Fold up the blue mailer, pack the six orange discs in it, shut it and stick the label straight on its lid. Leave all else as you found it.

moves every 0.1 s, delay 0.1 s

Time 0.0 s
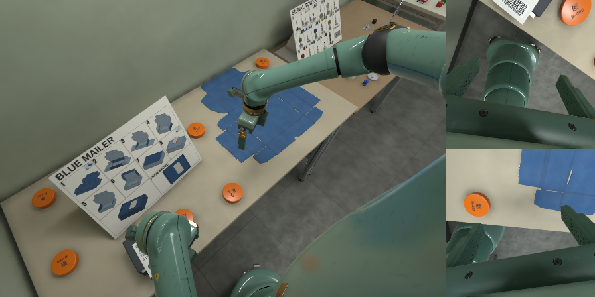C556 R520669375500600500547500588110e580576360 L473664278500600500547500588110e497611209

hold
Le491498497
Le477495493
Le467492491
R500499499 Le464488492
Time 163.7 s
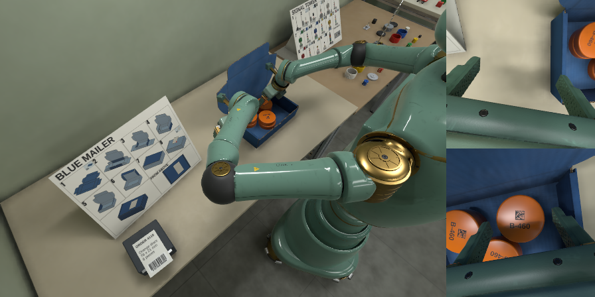C556 R545701451475594525571501571086e628646457 L504686393483594530587500548110e498620307

R529479515499495500500
R536486518499493499500
R540491521500492499500
R541493521500492500500
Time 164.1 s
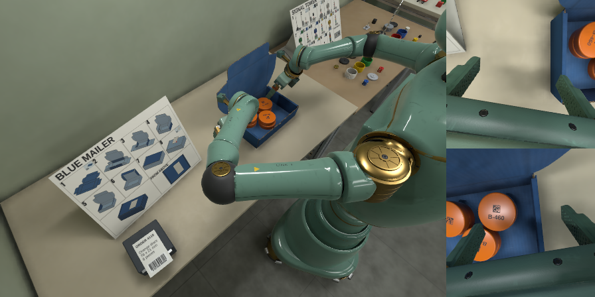C556 R558692457473594522565501576110e640641465 L504686393483594530587500548110e498620307

R543493522500493500500
R543492523500493499500
R542492523500492499500
R538494520500493499500
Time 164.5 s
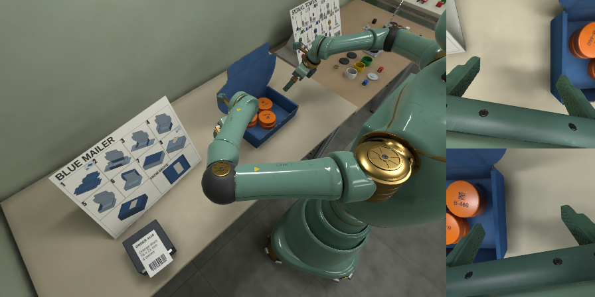C556 R577689468470594519554500584110e665637470 L504686393483594530587500548110e498620307

R525497512500496500500
hold
R501500501
hold
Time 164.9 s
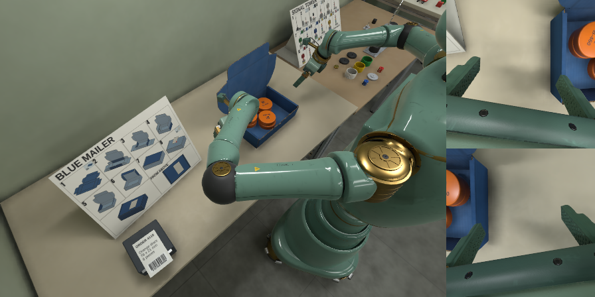C556 R584688471470594518551501586110e672635470 L504686393483594530587500548110e498620307

hold
hold
L501499501
hold
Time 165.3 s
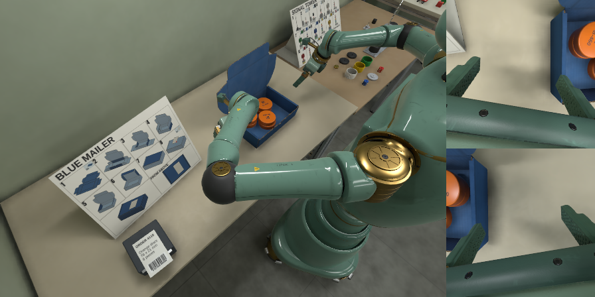C556 R584688471470594518552500586110e672635470 L504686393483594530587500548110e498620307

L501499501
hold
hold
hold
R494493507499492501460 L494495506501507500460
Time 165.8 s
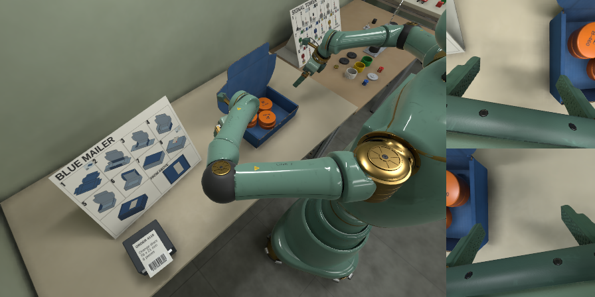C556 R584688471470594518552500586110e672635470 L505686394483594530587500549110e498620308

R488487514499484501460 L487490512502515499460
R485485516498481502460 L484487515502518498461
R484486514498481502480 L485487515502518498500
R485486514499482502500 L486486515502519499500e500496507
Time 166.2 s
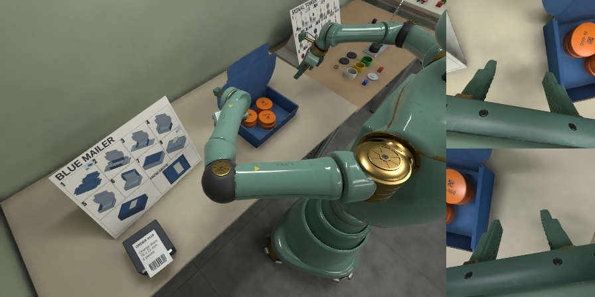C556 R579684476466594510535503594052e671634470 L500683398490594534594498533052e498619308

R485486515499482502500 L485486515502519499500e500496510
R485486516499481502500 L484486515502518499500e500498510
R485486516499481502500 L484487514502518498500e500500513
R484486514499482502500 L486488515502519498500
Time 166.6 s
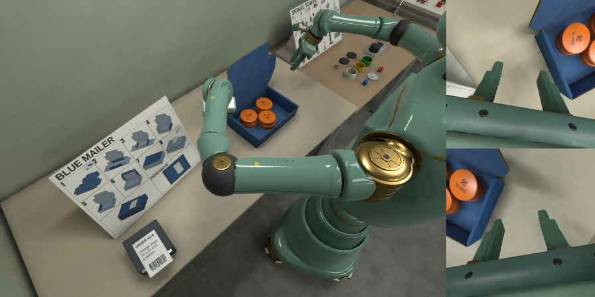C556 R573679482462593498508505600050e665633471 L494677404502593537600495506050e498618312

R483488511498482503500 L489490515502519499500
R480491507499482503500 L494493518502518499500
R478495502499482502500 L498495522502517499500
R476497496499484502500 L504498524502515499500
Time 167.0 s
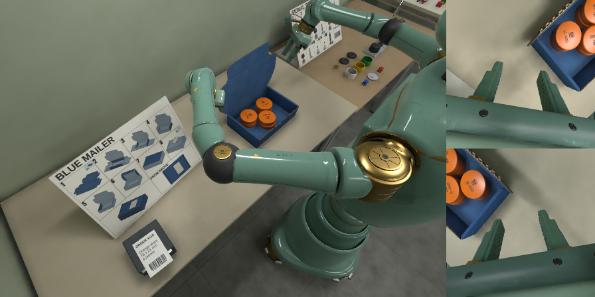C556 R565674487461591485481508598050e655632471 L489673411515592537597493479050e499619320

R475499490500488502500 L509499524502512500500
R476500484500493501500 L516499523501508500500
R479499481500497500460 L520499521501503500460
R490499484501505500460 L517499510500495501460
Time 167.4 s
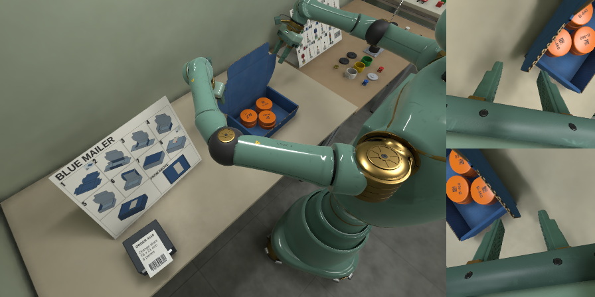C556 R555673483463590477463509592050e642632468 L492672421523590536592492461050e501621332

R500499487501511500468 L514499499500489501460
R506499488501516499500e518498505 L512497493500484501487
R506500490501519498500e517496505 L511499493499481501500
R505500490501519498500 L511498496498481501500e497487491
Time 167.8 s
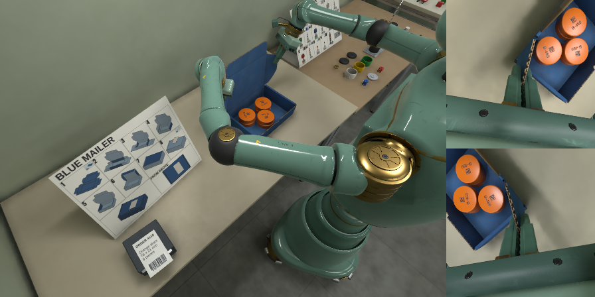C556 R552673477461590483475508597002e644632469 L499672423517591539596493474002e501620330

R504499490501519498500 L511498497498481501500
R502499490500518498500 L510498499498482501500
R501499491500518498500 L508498500498482501500
R499499491500518498500 L507498501498482501500
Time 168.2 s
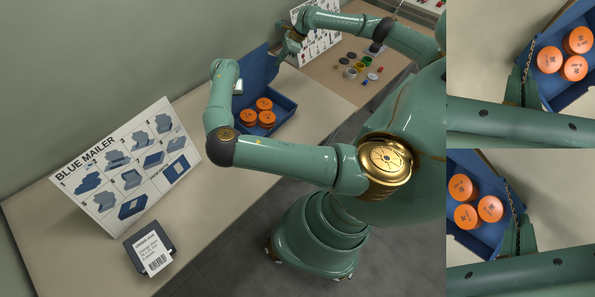C556 R554673474459591496504506600002e649630470 L503672422504591540600495502002e500615327

R499499492501518498500 L507498501498482501500
R499500492501518498500 L507497502498482501500
R498500493500518498500 L507497502498482501500
R498500493500518498500 L507497502498482501500
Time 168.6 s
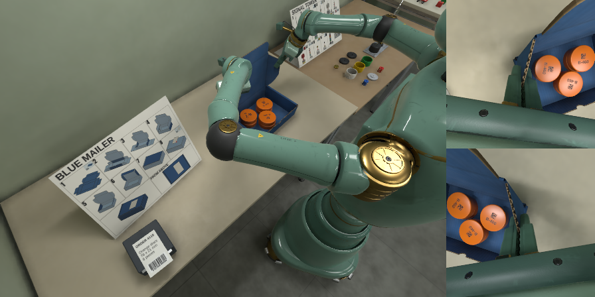C556 R553673471461592509531504595002e647628471 L505672422491592538595497530002e500612330

R498500493501518498500 L507498503499482501500
R498500494501518499500 L506498503499482501500
R497500494501518499500 L506498504498482501500
R497500495500518498500 L505498504498482501500
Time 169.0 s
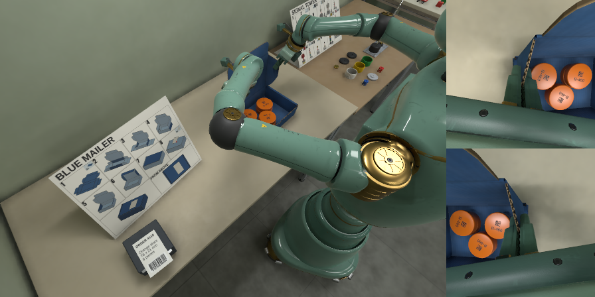C556 R552673469467592520556502583002e642626470 L507672423480592533584499555002e502608336

R497500495501517499528 L505498504499483501528
R498500497501511499500 L504498503499490501500
hold
L501499500500500500500
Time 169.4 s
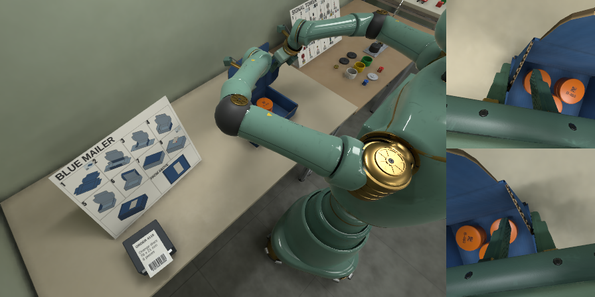C556 R551673467474592528573500568030e636624468 L509672425472593526569501572030e505605342

R501499499499498500500 L500499499500501500500
R505499502499492501500 L498499495500508499500
R509499505499486501500 L496499491501515499500
R513499507500482502500 L493499487502518500500
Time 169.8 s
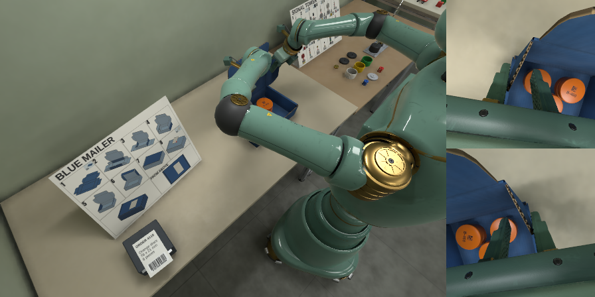C556 R552673468473593526570501571030e638624469 L508672425474593527572500569030e504606341

R516498508500481503500 L491498484503519500500e490504470
R525498507500481503500 L493499476503519500500e489505460
R532498506500482503514 L494499469503518500514e490508454
R525500513500485503500 L487501475503515500500e494509463
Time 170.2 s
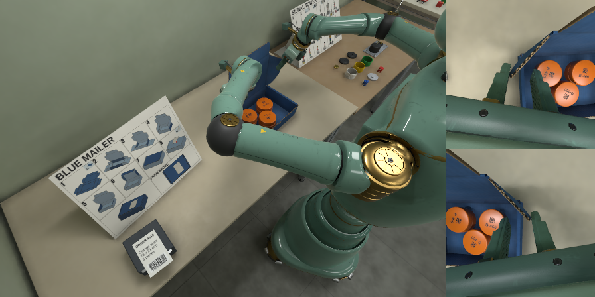C556 R559672471464591517549503587030e651627472 L505671417483592536588498547030e500608327

R513502522500489503500 L477502487503511500500
R506505527500490502500 L471505494502509500500
R503505527500490503512 L471505498503510500512
R491503520500487504500 L479504510504513500500
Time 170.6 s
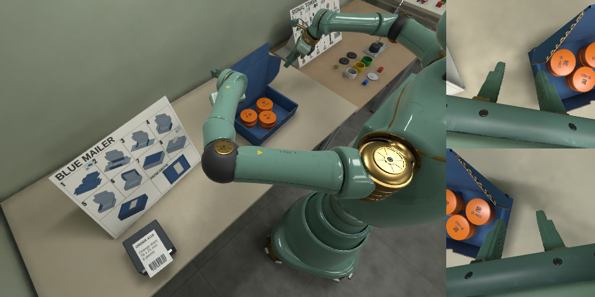C556 R566673479457590510531504595044e662629472 L497672410490590542595497530044e498612315

R479502512500485505500 L489502522505515500500
R481501506500490504500 L495501520504510500500
L499501509502504500500
hold
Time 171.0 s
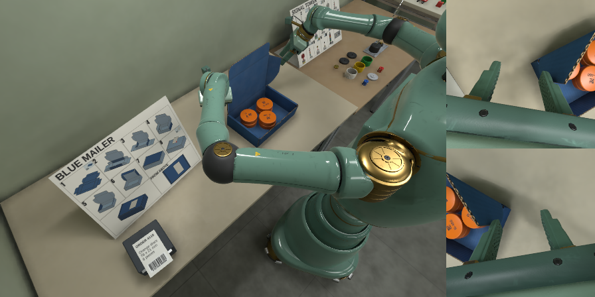C556 R560675485451587501514506599056e659631471 L491674416499587549599495512056e498616318

R501498498501500500500
L500499499
hold
hold
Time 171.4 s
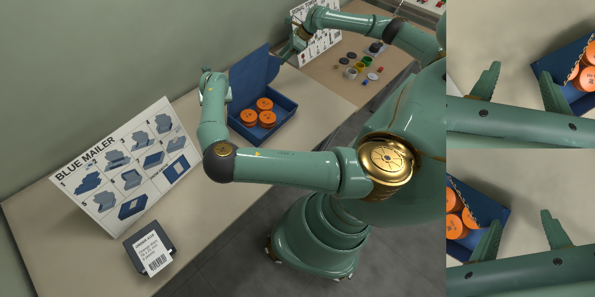C556 R560674485451587502513506599056e659631471 L491674416499587549599495512056e498617318

L499500499
hold
L500500500
hold
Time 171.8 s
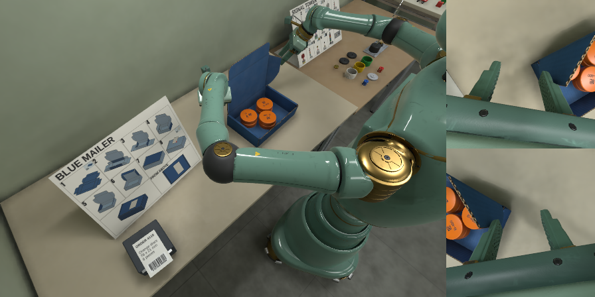C556 R560674485451587502513506599056e659631471 L490674416499587549599495512056e498617318

hold
R498500496501495502500 L508499500502507502500
R495500492501491504500 L515498501505513502500
R494500489501489505500 L518499504506517501500
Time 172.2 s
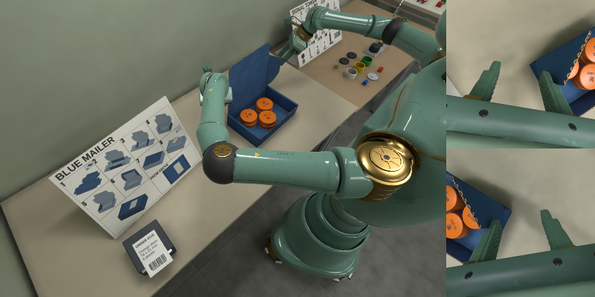C556 R559674484449586500509505600056e659632471 L493674417501586551600496505056e498617318

R494500489501489505500 L518498508506518500500
R492500490501486504500 L518499512506519499500
R491500490500483504500 L517499515507519498500
R489500487499482505500 L516500516508517497500
